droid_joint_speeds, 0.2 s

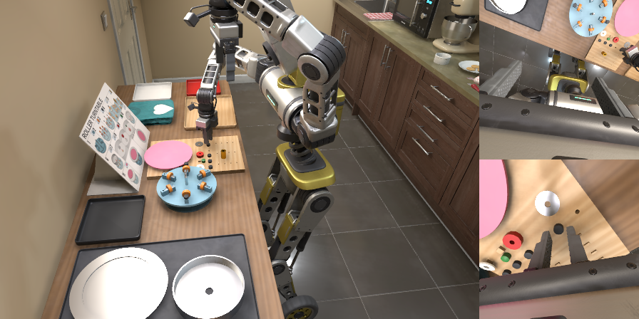R joints 96 71 -119 134 -105 73 -77, 295 -260 51, 0 0 -100, -62 -78 0, 24. L joints 167 24 -122 76 -27 115 -134, 307 151 548, 0 0 -100, 0 -100 0, 110. Torso joints 445. Base. Camera 506 1025 921, -21 -77 -60, -96 26 0

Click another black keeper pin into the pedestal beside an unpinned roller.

[-0.02, -0.01, -0.01, -0.02, -0.02, -0.02, -0.01, 0.78, 0.00, 0.00, 0.00, 0.00, 0.00, 0.00, 0.00, 0.00, 0.000, 0.000, 0.000, 0.00]
